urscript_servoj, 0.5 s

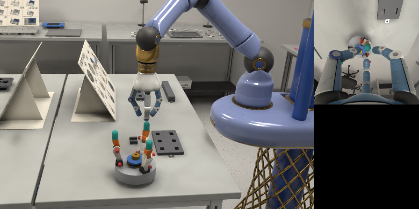R joints 19 44 60 96 -40 65 -95, 506 181 1022, -1 1 -100, -84 54 1, 33, tips 0 -24 146, 21 12 146, -21 12 146. Torso joints 591. Base. Camera 648 1281 1526, -15 -91 -39, -99 14 4
servoj([0.3266, 0.7609, 1.0454, 1.6688, -0.7018, 1.1406, -1.6590])
rq_move(196)
set_thumb([0.000, -0.024, 0.146])
set_index([0.021, 0.012, 0.146])
set_middle([-0.021, 0.012, 0.146])
set_torso([0.591])
set_base([0.000, 0.000, 0.0000])

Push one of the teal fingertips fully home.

servoj([0.3024, 0.7756, 1.0216, 1.6854, -0.7260, 1.1126, -1.6345])
rq_move(195)
set_middle([-0.021, 0.013, 0.146])
set_base([0.000, 0.000, -0.0001])
